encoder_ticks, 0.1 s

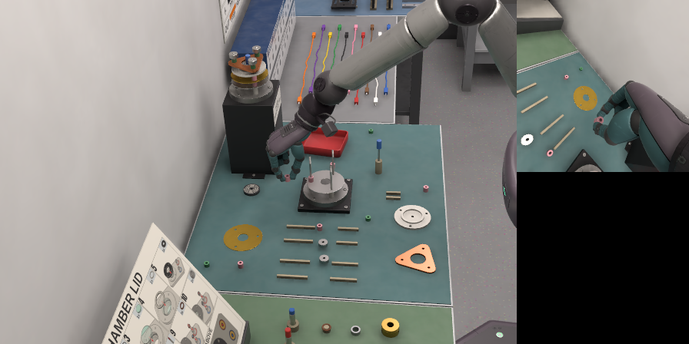R joints -15 38 -17 94 60 24 -69, 637 79 163, 0 -1 -100, 92 39 0, 1, tips 15 34 124, 16 56 125, 7 45 63, -10 42 56, -22 42 51. Torso joints 754. Base. Camera 308 1378 1180, 23 -77 -60, -97 -23 -8
1882,2482,1859,3112,2732,2321,1263,1,15,34,124,16,56,125,7,45,63,-10,42,56,-22,42,51,754,0,0,2048

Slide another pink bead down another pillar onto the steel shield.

1962,2430,1896,3200,2783,2317,1138,0,16,47,120,18,44,120,7,45,63,-11,43,56,-21,41,51,755,0,0,2048
